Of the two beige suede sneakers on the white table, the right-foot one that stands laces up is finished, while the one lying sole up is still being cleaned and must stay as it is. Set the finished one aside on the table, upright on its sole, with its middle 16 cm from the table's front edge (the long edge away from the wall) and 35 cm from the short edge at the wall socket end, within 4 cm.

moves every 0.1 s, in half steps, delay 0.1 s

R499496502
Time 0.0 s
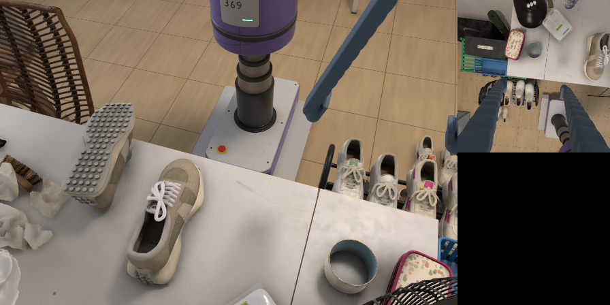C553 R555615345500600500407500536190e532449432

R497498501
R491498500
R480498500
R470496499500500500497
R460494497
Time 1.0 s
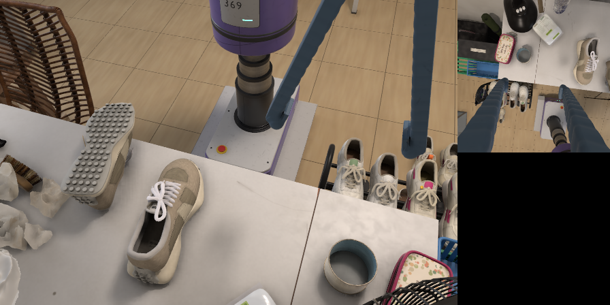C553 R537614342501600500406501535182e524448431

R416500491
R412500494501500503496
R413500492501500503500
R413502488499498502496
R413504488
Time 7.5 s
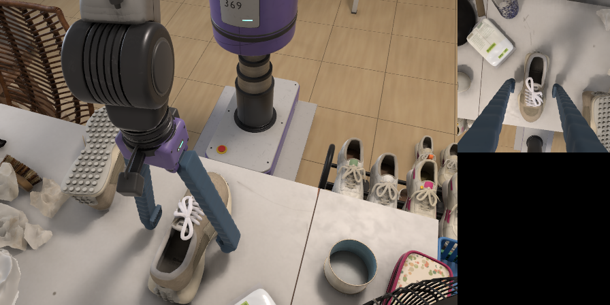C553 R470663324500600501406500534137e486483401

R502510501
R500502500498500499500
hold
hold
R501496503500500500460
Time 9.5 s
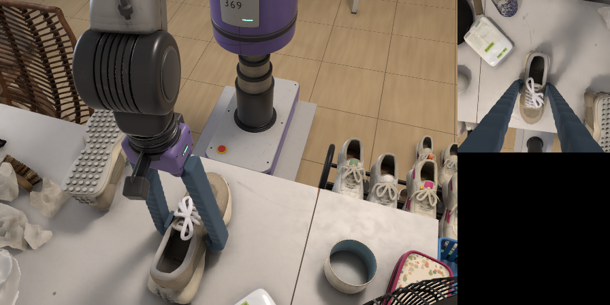C553 R471664324500600500406499534080e486483400

R499494502
R499486502500502500500
R502478501500504500500
R502470501500506500500
R502464501500506500500
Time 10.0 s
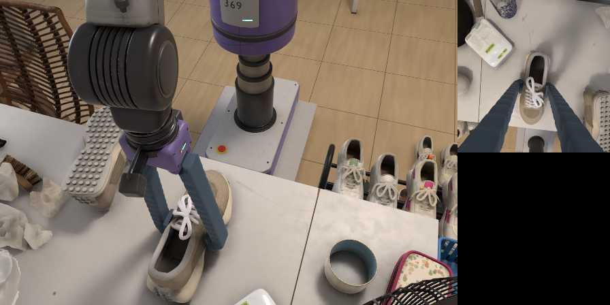C553 R471662324500600500407500536080e486482401

R503462504500506500500
R505464503500506500500
R508466502500506500500
R510470502500508500500
R514472502500508500500
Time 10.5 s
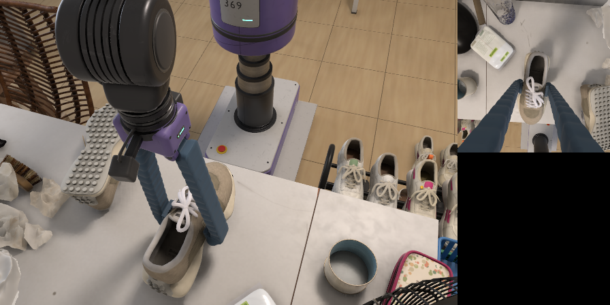C553 R472654324500600500409500542080e488477404

R517474501500510500500
R520476500500510500500
R524482500500508500500
R529486500500508500500
R533488500498510499500
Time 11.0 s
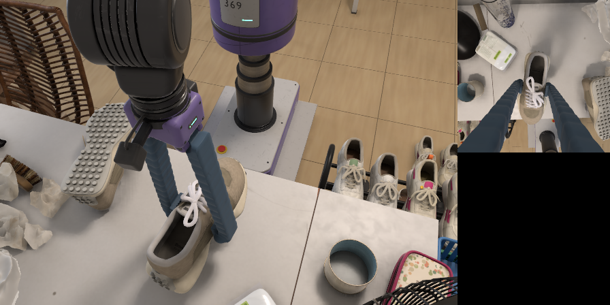C553 R477649324500600500413499550080e491474406

R536492499498510499500
R538494500501510498500
R538498498501510498500
R537502497500510500500
R536504499498510499500
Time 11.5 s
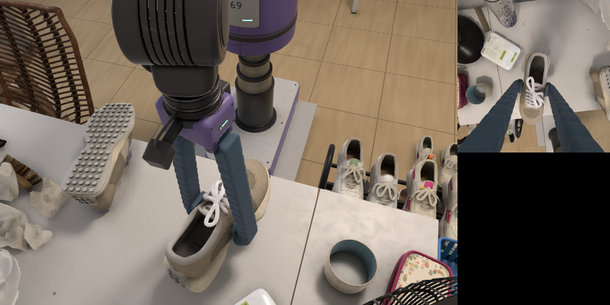C553 R488649323500600501419500559080e497474405

R535506501498510499500
R529510500498508499500
R527514499500508500500
R523514502500508500500
R519514502500506500500
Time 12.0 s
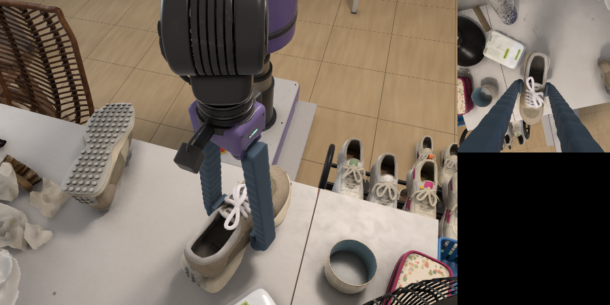C553 R495653323500600500424500565080e501475404

R514510504498506499500
R510510502498506499500
R505508503
R502506501500504500500
R500504500
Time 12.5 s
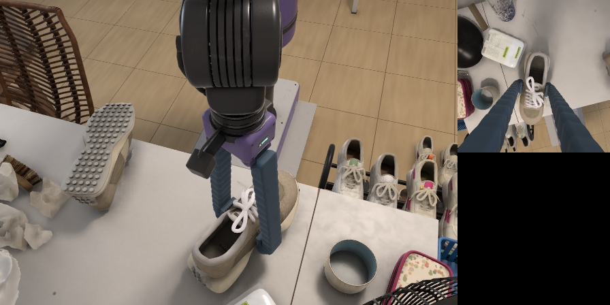C553 R498658323500600500428500569080e503477402

R499502502
hold
hold
hold
R500498500
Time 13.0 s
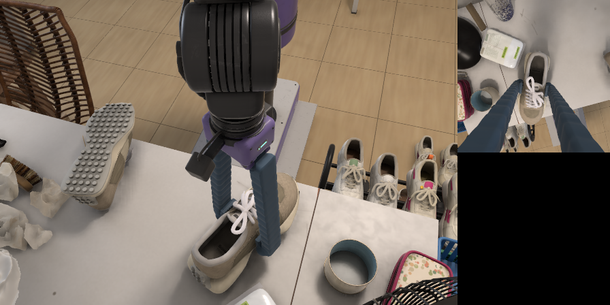C553 R498659323500600500428500569080e503478402

R500502500
R501504503
R502504501
R502504501
R501506503
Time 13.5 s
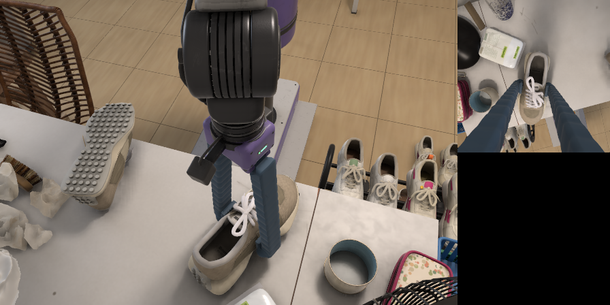C553 R498661323500600500428500569080e503480401

R501506503
R499504502
R498504504
R501502503
R501500503
